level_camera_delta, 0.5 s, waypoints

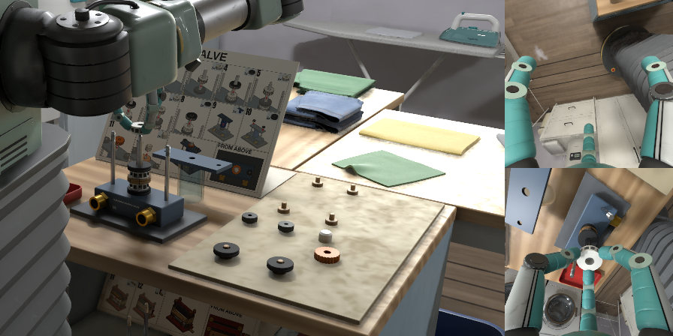R -176 382 1320, 0 100 0, -52 0 -86, 29, tips 0 -21 146, 20 12 146, -20 11 146. L -613 253 1231, 0 100 0, 99 0 -15, 142, tips 0 82 147, 71 -41 147, -71 -41 147. Base. Camera 1429, 2 33 95, 100 -7 0

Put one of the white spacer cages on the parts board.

R580490460499500500485t500511495i487492494m515493493 L500500500500500500500 B500501500
